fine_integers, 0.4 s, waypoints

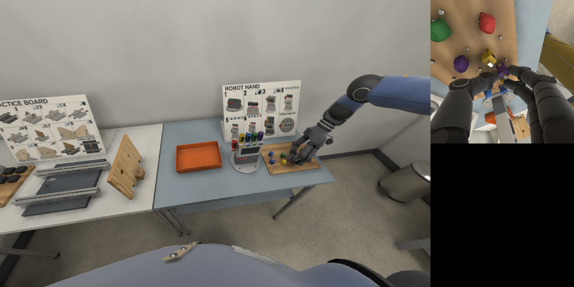R 568 -330 50, -26 41 -88, -95 3 30, 9, tips 0 -16 176, 15 19 178, -15 13 175. Base. Camera 133 0 615, 66 7 -75, 9 -100 -1
56808,-32988,5031,-19870,21949,7512,938,0,-1597,17608,1517,1876,17828,-1517,1304,17522,0,0,0

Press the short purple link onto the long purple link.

58846,-25571,17151,-19166,22715,7447,0,0,-838,17330,1517,814,17433,-1517,1267,17506,-3,-2,-3
